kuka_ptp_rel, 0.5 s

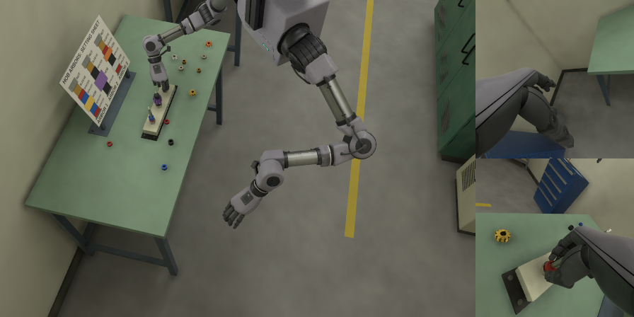R joints -3 31 76 71 -76 -96, 332 -399 80, 0 0 -100, 19 98 0, 21, tips 15 26 125, 22 62 126, 5 62 126, -12 43 56, -28 40 51. L joints -24 56 122 30 -53 33, 408 432 305, 0 0 -100, -100 0 0, 96, tips 15 12 123, 26 -105 124, 5 -106 125, -16 -106 122, -40 -102 103. Torso joints 738. Base. Camera 750 895 1677, -28 -41 -87, -85 52 3

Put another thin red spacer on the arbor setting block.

R: PTP_REL {A1 -9.75, A2 10.66, A3 19.66, A4 6.97, A5 5.53, A6 18.43}
R: GRIP(39.9)
R: SET_thumb({thumb_x 0.0, thumb_y -9.0, thumb_z 0.2})
R: SET_index({index_x 1.2, index_y 12.7, index_z 0.2})
R: SET_middle({middle_x 0.0, middle_y 12.9, middle_z 0.4})
R: SET_ring({ring_x -0.1, ring_y -1.0, ring_z 5.1})
R: SET_little({little_x -0.2, little_y -1.1, little_z 4.0})
